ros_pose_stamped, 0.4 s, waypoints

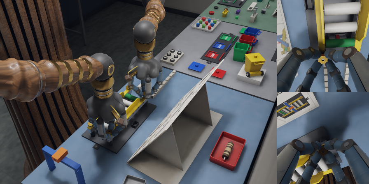R 438 -143 81, 0 1 -100, -95 -31 0, 18, tips 0 -19 179, 20 -1 179, 1 20 179, -18 1 179. L 436 112 81, 0 1 -100, -74 -67 0, 19, tips 0 19 178, 19 -1 178, -2 -19 178, -19 2 178. Base. Camera 916 -655 827, -43 64 -63, 84 54 -3
right_pose: {position: {x: 0.4381, y: -0.1432, z: 0.0813}, orientation: {x: -0.808, y: 0.589, z: 0.004, w: 0.001}}
right_gripper: {position: 0.0185}
right_thumb: {thumb_x: 0.0000, thumb_y: -0.0185, thumb_z: 0.1791}
right_index: {index_x: 0.0198, index_y: -0.0011, index_z: 0.1786}
right_middle: {middle_x: 0.0011, middle_y: 0.0195, middle_z: 0.1790}
right_ring: {ring_x: -0.0185, ring_y: 0.0010, ring_z: 0.1787}
left_pose: {position: {x: 0.4359, y: 0.1119, z: 0.0806}, orientation: {x: -0.914, y: 0.405, z: 0.001, w: 0.003}}
left_gripper: {position: 0.0185}
left_thumb: {thumb_x: 0.0000, thumb_y: 0.0191, thumb_z: 0.1776}
left_index: {index_x: 0.0188, index_y: -0.0008, index_z: 0.1779}
left_middle: {middle_x: -0.0018, middle_y: -0.0190, middle_z: 0.1784}
left_ring: {ring_x: -0.0193, ring_y: 0.0017, ring_z: 0.1782}
base: {forward: 0.0000, left: 0.0000, turn_left: 0.000}

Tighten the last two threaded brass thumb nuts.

right_pose: {position: {x: 0.4378, y: -0.1438, z: 0.0817}, orientation: {x: -0.475, y: 0.880, z: 0.002, w: -0.001}}
right_gripper: {position: 0.0039}
right_thumb: {thumb_x: 0.0000, thumb_y: -0.0056, thumb_z: 0.1720}
right_index: {index_x: 0.0029, index_y: 0.0014, index_z: 0.1692}
right_middle: {middle_x: -0.0004, middle_y: 0.0009, middle_z: 0.1683}
right_ring: {ring_x: -0.0009, ring_y: -0.0014, ring_z: 0.1687}
left_pose: {position: {x: 0.4360, y: 0.1116, z: 0.0808}, orientation: {x: -0.654, y: 0.757, z: 0.002, w: -0.002}}
left_gripper: {position: 0.0041}
left_thumb: {thumb_x: 0.0000, thumb_y: 0.0093, thumb_z: 0.1720}
left_index: {index_x: 0.0026, index_y: -0.0002, index_z: 0.1688}
left_middle: {middle_x: 0.0012, middle_y: -0.0011, middle_z: 0.1685}
left_ring: {ring_x: -0.0028, ring_y: -0.0009, ring_z: 0.1691}
